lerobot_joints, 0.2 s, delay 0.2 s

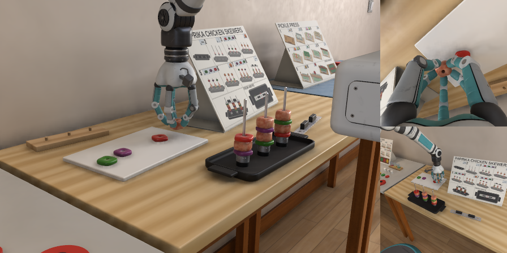R joints 11 53 81 0 45 -14, 672 -121 55, 1 0 -100, 100 4 1, 28, tips 0 -22 147, 22 -7 146, 14 19 147, -12 17 147, -21 -7 146. Torso joints 780. Base. Camera 17 628 334, 61 -74 -29, -77 -63 0
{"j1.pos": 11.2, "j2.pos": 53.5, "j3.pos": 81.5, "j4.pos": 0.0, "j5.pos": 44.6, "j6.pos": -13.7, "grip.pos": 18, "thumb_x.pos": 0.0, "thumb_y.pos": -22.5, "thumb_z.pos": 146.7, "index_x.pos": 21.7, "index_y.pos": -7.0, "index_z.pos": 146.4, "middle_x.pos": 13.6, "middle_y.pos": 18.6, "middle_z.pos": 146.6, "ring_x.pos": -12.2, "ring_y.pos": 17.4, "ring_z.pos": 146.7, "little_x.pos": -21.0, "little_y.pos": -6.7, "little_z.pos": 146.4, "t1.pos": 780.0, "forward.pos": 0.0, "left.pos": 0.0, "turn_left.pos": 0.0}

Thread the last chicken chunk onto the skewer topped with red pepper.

{"j1.pos": 11.2, "j2.pos": 52.2, "j3.pos": 81.8, "j4.pos": 0.0, "j5.pos": 45.7, "j6.pos": -13.7, "grip.pos": 9, "thumb_x.pos": 0.0, "thumb_y.pos": -12.7, "thumb_z.pos": 142.0, "index_x.pos": 9.5, "index_y.pos": -3.2, "index_z.pos": 140.1, "middle_x.pos": 6.4, "middle_y.pos": 7.7, "middle_z.pos": 140.6, "ring_x.pos": -5.2, "ring_y.pos": 6.0, "ring_z.pos": 139.6, "little_x.pos": -8.9, "little_y.pos": -2.1, "little_z.pos": 140.1, "t1.pos": 780.0, "forward.pos": -0.2, "left.pos": 0.1, "turn_left.pos": 0.0}
